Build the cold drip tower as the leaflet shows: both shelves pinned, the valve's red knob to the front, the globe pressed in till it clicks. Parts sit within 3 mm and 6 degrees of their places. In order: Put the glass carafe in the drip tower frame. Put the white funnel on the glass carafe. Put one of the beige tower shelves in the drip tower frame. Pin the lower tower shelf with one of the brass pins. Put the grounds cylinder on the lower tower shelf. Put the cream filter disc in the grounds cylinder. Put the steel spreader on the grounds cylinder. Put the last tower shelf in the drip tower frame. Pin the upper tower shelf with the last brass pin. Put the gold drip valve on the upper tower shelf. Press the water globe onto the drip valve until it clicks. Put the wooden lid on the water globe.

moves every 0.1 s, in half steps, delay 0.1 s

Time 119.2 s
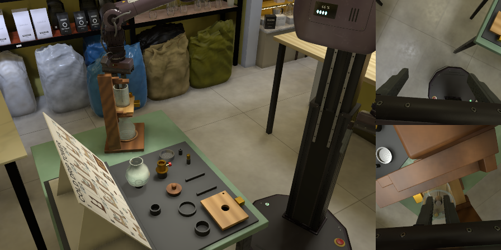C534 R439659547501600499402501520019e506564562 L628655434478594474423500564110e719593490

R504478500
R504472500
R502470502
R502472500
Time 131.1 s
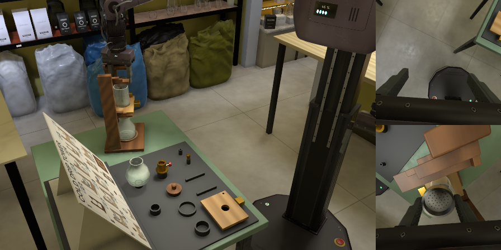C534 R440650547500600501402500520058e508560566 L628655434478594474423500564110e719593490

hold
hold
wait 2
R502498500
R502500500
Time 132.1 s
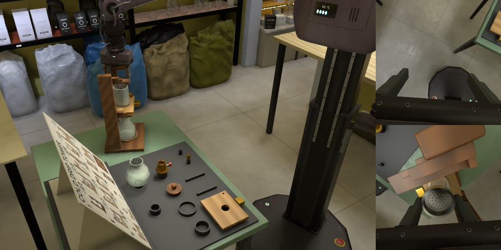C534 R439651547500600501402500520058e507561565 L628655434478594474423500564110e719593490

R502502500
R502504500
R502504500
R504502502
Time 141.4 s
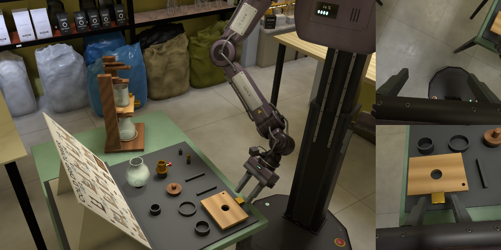C534 R548707450444577469452500588045e537611523 L628655433478594474423499564110e719593490

R496512496
R496510498
R498510502
R496506500
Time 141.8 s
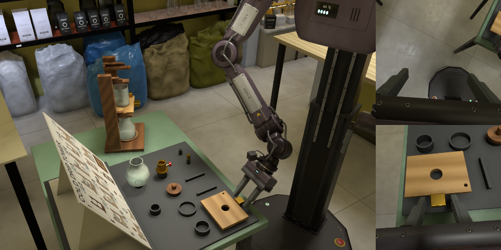C534 R547711449444577469452500587045e538612522 L628655433478594474423499564110e719593490

R498502500
R500500500
hold
R500500502500500500460
R500500502500500500460
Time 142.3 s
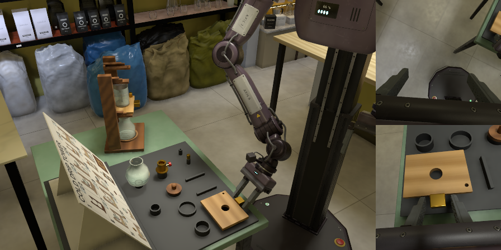C534 R547712448444577469452500587045e539612522 L628655433478594474423499564110e719593490

R500498502500500500460
R500498500500500500460
R500498502500500500472
hold
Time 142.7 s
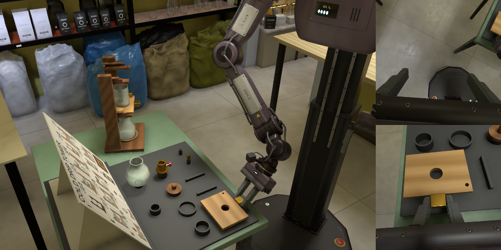C534 R547712449444577469451500587027e539612522 L628655433478594474423499564110e719593490

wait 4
R500496500
R500492500
R500486502
R500480502
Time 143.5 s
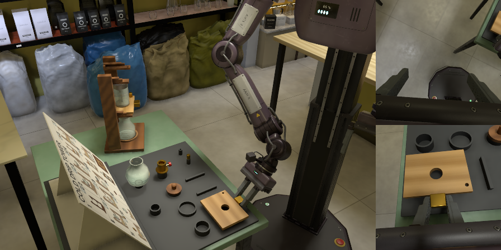C534 R546711448444577469452500587027e538612522 L628655433478594474423499564110e719593490

R498470504
R496460508498500502500
R492454516
R486446524500502500500
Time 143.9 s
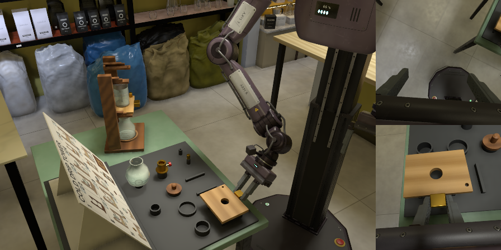C534 R546704450444577469451500587027e534610524 L628655433478594474423499564110e719593490

R480440534
R474434542500504502500
R474430550500504502500
R472428556500506500500
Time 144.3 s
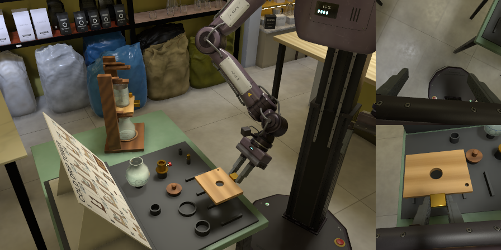C534 R541690457443577470453500588027e525603530 L628655433478594474423499564110e719593490

R470428562500506502500
R468428564500504502500
R466430562500506502500
R464434564500506500500
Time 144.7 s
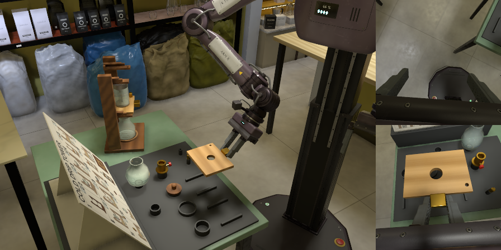C534 R534675471443577472456500590027e514590539 L628655434478594474423499564110e719593490

R464438568500506500500
R464442572500506502500
R460446574500508502500
R456450574500510502500e492418564
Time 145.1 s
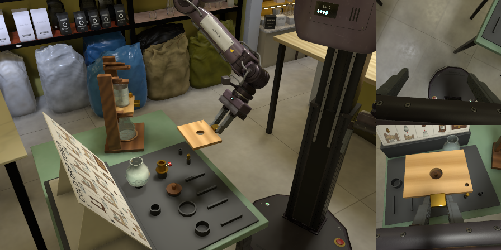C534 R526661486442577475460500592027e506574549 L628655434478594474423499564110e719593490

R456458578500510502500
R452464578500510500500e529450598
R448468580500510500500
R444468586500510502500
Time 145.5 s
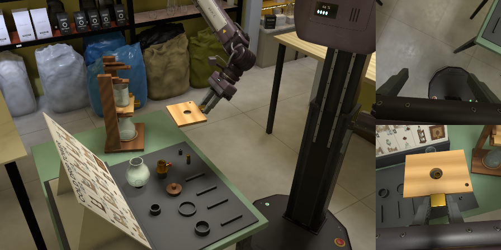C534 R515653503440578479467500595027e508559568 L628655433478594474423499564110e719593490

R448468582500512502500e585440614
R454470580500512502500e582434586
R452472582502510502500
R450470580502510502500
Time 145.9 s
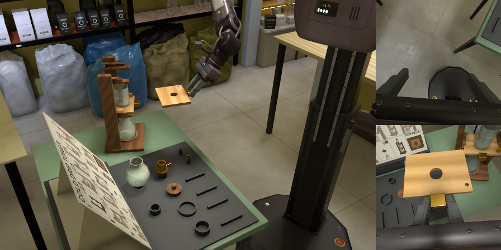C534 R504647521438577484475500597027e525546593 L628655434478594474423500564110e718592490

R450468582500512500500
R452470582500512500500
R454474574500510502500
R454478562500510502500
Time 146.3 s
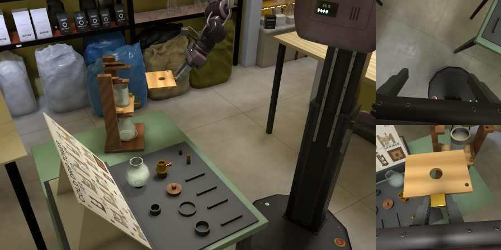C534 R493641539437577489483500599027e545535604 L628655434478594474423500564110e718592490

R456482548500510500500
R460486536502510500500
R464490524502508502500
R466494516500506502500
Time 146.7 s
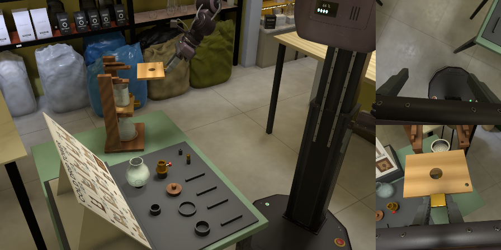C534 R482637549437577495491499600027e551532606 L628655434478594474423500564110e718592490

R470498506
R472500500
R476498498
R484498498
